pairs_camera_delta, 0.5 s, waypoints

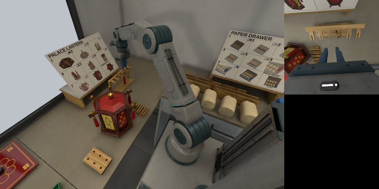R -129 -198 933, -1 73 69, 46 -61 65, 25. Base. Camera 1525, 1 -72 -70

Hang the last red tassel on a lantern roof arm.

position x=-15 y=-11 z=+58 rotation rx=+0.7 ry=+1.4 rz=+1.7 | base forward=+0 left=+0 turn_left=+0.0
